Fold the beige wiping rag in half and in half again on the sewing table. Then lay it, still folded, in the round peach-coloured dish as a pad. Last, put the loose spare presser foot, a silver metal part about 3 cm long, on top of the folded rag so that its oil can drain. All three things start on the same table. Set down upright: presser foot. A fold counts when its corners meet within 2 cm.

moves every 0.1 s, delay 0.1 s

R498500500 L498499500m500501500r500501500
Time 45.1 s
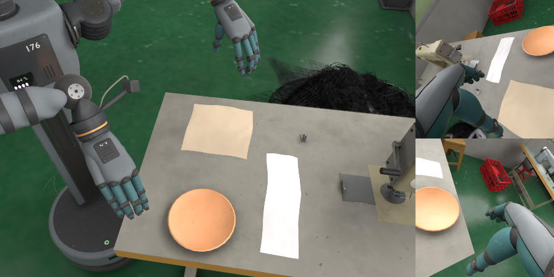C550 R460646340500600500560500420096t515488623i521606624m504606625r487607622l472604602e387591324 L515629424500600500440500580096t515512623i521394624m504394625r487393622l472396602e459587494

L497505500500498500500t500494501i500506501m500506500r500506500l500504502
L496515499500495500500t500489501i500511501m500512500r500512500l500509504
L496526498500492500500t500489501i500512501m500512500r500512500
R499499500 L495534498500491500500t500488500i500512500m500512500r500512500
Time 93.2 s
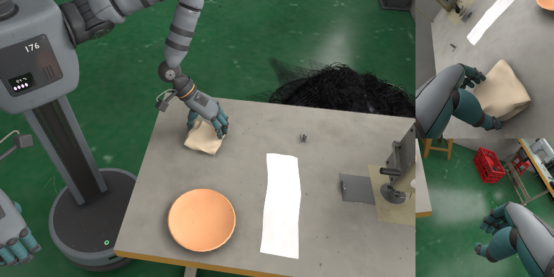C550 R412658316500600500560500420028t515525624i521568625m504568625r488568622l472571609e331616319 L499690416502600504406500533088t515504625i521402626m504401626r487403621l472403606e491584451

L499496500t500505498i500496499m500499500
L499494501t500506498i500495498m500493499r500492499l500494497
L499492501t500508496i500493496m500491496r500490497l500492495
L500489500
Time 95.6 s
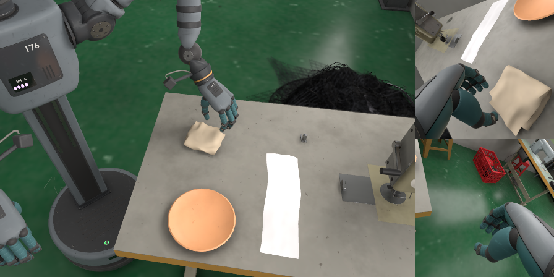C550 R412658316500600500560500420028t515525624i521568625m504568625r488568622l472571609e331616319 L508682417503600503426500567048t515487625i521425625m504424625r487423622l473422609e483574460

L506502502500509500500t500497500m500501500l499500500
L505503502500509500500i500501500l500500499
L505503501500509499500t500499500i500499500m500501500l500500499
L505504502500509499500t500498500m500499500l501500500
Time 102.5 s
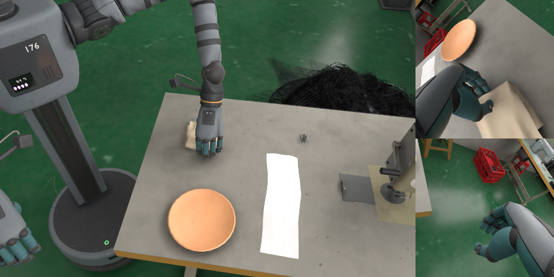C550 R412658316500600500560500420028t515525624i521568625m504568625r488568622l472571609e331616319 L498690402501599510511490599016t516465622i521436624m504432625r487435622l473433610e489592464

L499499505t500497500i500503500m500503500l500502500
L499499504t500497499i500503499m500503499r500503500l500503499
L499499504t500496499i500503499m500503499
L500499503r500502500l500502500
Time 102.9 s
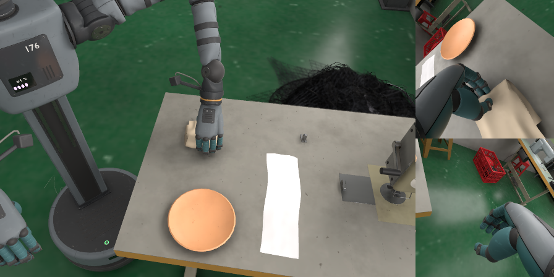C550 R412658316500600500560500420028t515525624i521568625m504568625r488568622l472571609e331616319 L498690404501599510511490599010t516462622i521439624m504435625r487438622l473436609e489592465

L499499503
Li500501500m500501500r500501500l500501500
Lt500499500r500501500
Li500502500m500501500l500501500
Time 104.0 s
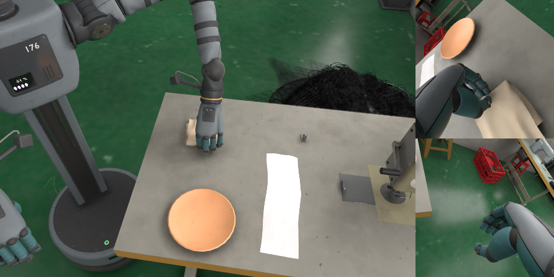C550 R412658316500600500560500420028t515525624i521568625m504568625r488568622l472571609e331616319 L498690405501599510511490599002t516458622i521442624m504439624r487442622l472440609e488592466

L499493495511500498500t500497499i500503500m500502500r500502500l500502500
L498491489515500498500i500503499
L498489484517500498500
L498489481517500498500t500496499i500503499m500501500r500501500l500501500
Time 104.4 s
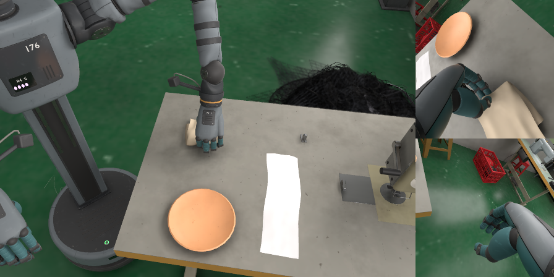C550 R412658316500600500560500420028t515525624i521568625m504568625r488568622l472571609e331616319 L499687403503597525510474596001t516458622i521444625m504441625r487444622l472442609e490581450

L498489479516500498500
L498490477514500499500e492495456
L498491477512500499500t500496499i499504499m500502499r500501500l500501500e497505470
L499493479510500498500e501510481
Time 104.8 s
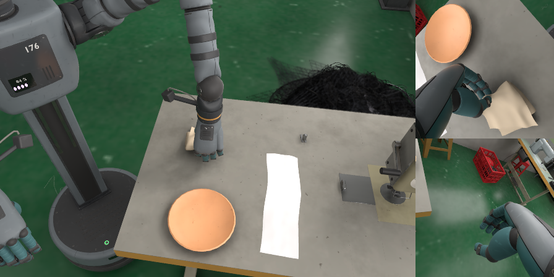C550 R412658315500600500560500420028t515525624i521568625m504568625r488568622l472571609e331616319 L498682394505587548510451587000t516458622i521443625m504441625r487445622l472443609e486574426

L499495483507500498500e503512487
L499497491t500495499r500501500e503508493
L500499498501500500500i500505499e502504497
Lm500502500l500501500e501503499
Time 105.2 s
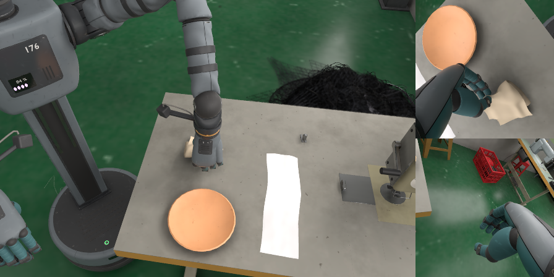C550 R412658315500600500560500420028t515525624i521568625m504568625r488568622l472571609e331616319 L498680387507581558508441581000t516458622i520443625m504442624r487446622l472444609e487577420

Lt501495498r500501500
Lt501494498i500506498m500503500l500502500
Lm500503499r500501500
L499499501r500501500
Lt500493498i500506498
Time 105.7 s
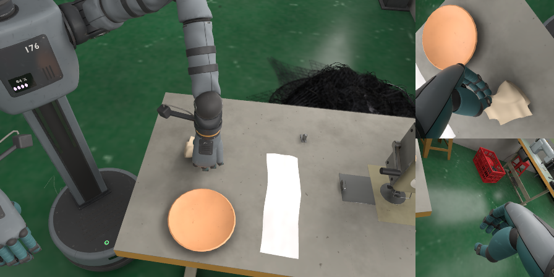C550 R412658315500600500560500420028t515525624i521568625m504568625r488568622l472571609e331616319 L498680387506581558508441581000t516458623i521443625m504443625r487448622l472446609e487578420

R499499501e502503499 Le500504501
Re502505499 Le499506503
Re502507499 L499499500i499507498m500503499r500501500e498507504
Re503508498 Lt500493497l500501500e498507504
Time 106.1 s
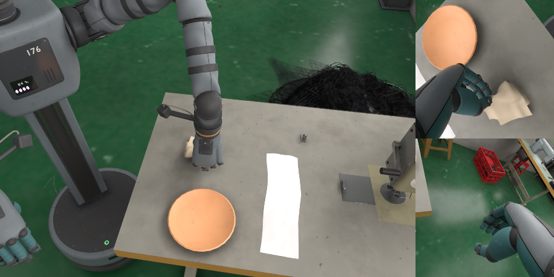C550 R412658316500600500560500420028t515525624i521568625m504568625r488568622l472571609e331617319 L498680387507581558508441581000t516458623i521443625m504443625r487448622l472446609e487579421

Re504510498 Le498508505
Re504511498 L499499501t500492497e497510506
Re504511498 Le497511507
Re504511498 Le497512506
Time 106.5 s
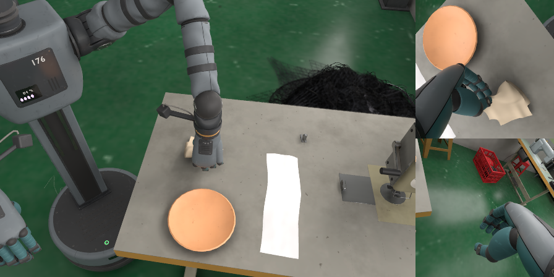C550 R412658316500600500560500420028t515525624i521568625m504568625r488568622l472571609e332621318 L498680387506581558508441581000t516458623i521444626m504444625r487449622l472447609e485582424

Re505512498 Le496512506
Re505513498 Le496513506
Re506512498 Le496513505
Re506512498 Le496513505
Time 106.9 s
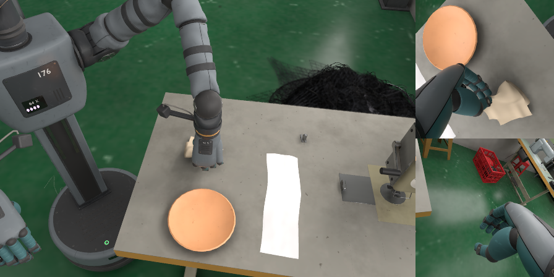C550 R412658315500600500560500420028t515525624i521568625m504568625r488568622l472571609e334626318 L498680387506581558509441581000t516458623i521444626m504444625r487449622l472447609e483586428

Re506512498 Le496514505
Re506511499 Le496514504
Re505510499 Le497513503
Re505509499 Le498511502
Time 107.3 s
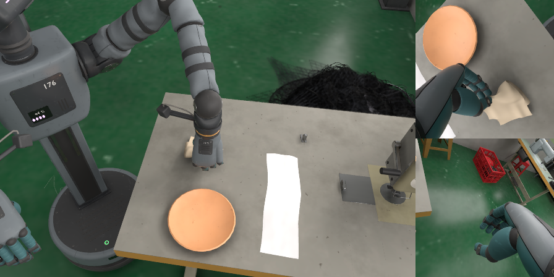C550 R412658316500600500560500420028t515525624i521568625m504568625r488568622l472571609e336631317 L498680387506581558508441581000t516458623i521444626m504444625r487449622l472447609e481592431

Re504507499 Le498509501
Re503505499 L500501501e499508499
R500501501 Le499506498
hold
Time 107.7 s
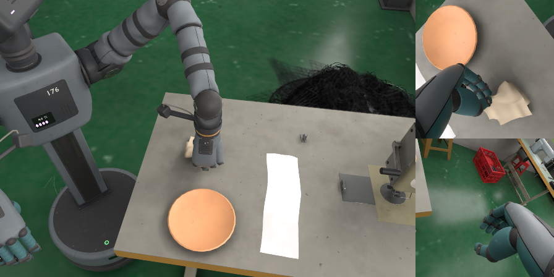C550 R412658316500600500560500420028t515525624i521568625m504568625r488568622l472571609e337634317 L498680387506581558509441581000t516458623i521444626m504444625r487449622l472447609e480596433

R499500500
hold
hold
L499500499
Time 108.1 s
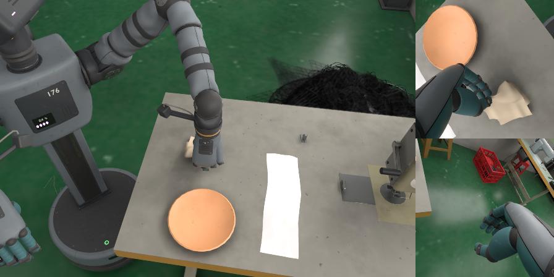C550 R412658315500600500560500420028t515525624i521568625m504568625r488568622l472571609e337635317 L498680387506581558508441581000t516458623i521444626m504444625r487449622l472447609e480596433

L499497493496500501500e505506503
L499495486492500501500e509510508
L499494480490500501500
L499494475490500501500
